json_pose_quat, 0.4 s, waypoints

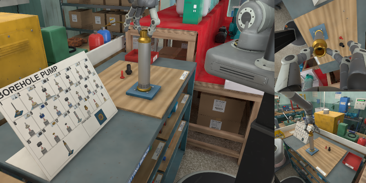R 479 146 324, 3 0 -100, 100 -1 3, 37, tips 0 -33 176, 30 95 176, 0 28 177, -30 97 175. Base. Camera -238 860 546, 65 -60 -47, -68 -73 0
{"arm": {"position": [0.479, 0.146, 0.324], "rotation": [0.011, 0.712, 0.702, 0.011], "gripper": 0.037, "thumb": [0.000, -0.033, 0.176], "index": [0.030, 0.095, 0.176], "middle": [0.000, 0.028, 0.177], "ring": [-0.030, 0.097, 0.175]}, "base": [0.000, 0.000, 0.000]}

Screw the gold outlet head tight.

{"arm": {"position": [0.479, 0.145, 0.324], "rotation": [0.018, 0.924, 0.381, 0.006], "gripper": 0.022, "thumb": [0.000, -0.015, 0.170], "index": [0.030, 0.094, 0.176], "middle": [0.000, 0.004, 0.169], "ring": [-0.030, 0.095, 0.176]}}
